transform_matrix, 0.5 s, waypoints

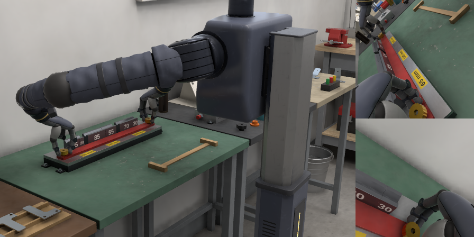R 540 -229 59, 0 1 -100, 98 -21 0, 23, tips 15 27 124, 24 65 125, 6 65 125, -10 43 56, -22 42 51. L 564 201 58, 0 0 -100, 20 98 0, 23, tips 16 -27 124, 24 -65 125, 6 -65 125, -10 -43 56, -22 -42 51. Base. Camera -629 1330 689, 53 -79 -31, -83 -56 1
right matrix: 0.214 0.977 -0.001 0.540 0.977 -0.214 0.008 -0.229 0.008 -0.002 -1.000 0.059; gripper: 0.023; thumb: 0.015 0.027 0.124; index: 0.024 0.065 0.125; middle: 0.006 0.065 0.125; ring: -0.010 0.043 0.056; little: -0.022 0.042 0.051
left matrix: -0.981 0.196 0.002 0.564 0.196 0.981 0.002 0.201 -0.002 0.003 -1.000 0.058; gripper: 0.023; thumb: 0.016 -0.027 0.124; index: 0.024 -0.065 0.125; middle: 0.006 -0.065 0.125; ring: -0.010 -0.043 0.056; little: -0.022 -0.042 0.051
base: 0.000 0.000 0.000

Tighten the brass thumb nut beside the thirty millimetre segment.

right matrix: 0.970 0.243 0.004 0.541 0.243 -0.970 0.006 -0.230 0.005 -0.005 -1.000 0.058; gripper: 0.007; thumb: 0.017 0.043 0.120; index: 0.023 0.059 0.123; middle: 0.005 0.059 0.123; little: -0.021 0.041 0.051
left matrix: -0.261 0.965 -0.004 0.563 0.965 0.261 0.003 0.200 0.004 -0.003 -1.000 0.058; gripper: 0.007; thumb: 0.015 -0.041 0.120; index: 0.023 -0.059 0.123; middle: 0.006 -0.059 0.123; ring: -0.010 -0.042 0.057; little: -0.021 -0.041 0.052
